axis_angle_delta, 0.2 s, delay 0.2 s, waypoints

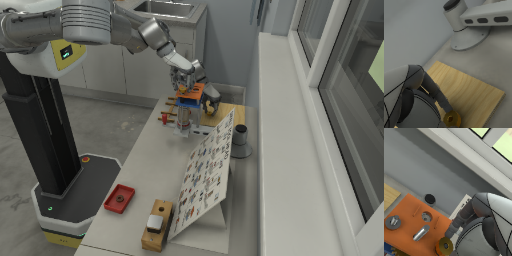R 595 -47 292, -1 -1 -100, 100 -7 -1, 18, tips 15 27 134, 16 75 135, 7 46 79, -11 44 71. L 690 202 30, 0 0 -100, -94 34 0, 12, tips 15 -31 134, 17 -68 135, 7 -49 68, -11 -47 60. Base. Camera 779 -954 816, -12 78 -61, 98 19 5

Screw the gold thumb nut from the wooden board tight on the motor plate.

right position: 0.0 -0.2 -0.2; rotation: 0.01 0.01 1.00 52.2; gripper: 1.8; thumb: 0.0 0.0 0.0; index: 0.0 -0.1 0.0; middle: 0.0 0.0 0.1; ring: 0.0 0.0 0.0
left position: 0.0 0.0 0.0; rotation: -0.02 0.45 0.89 0.6; gripper: 0.0; thumb: 0.2 -1.4 -0.4; index: 0.1 1.4 -0.4; middle: 0.0 0.1 0.1; ring: 0.0 0.0 0.0
base: 0.0 0.0 0.0
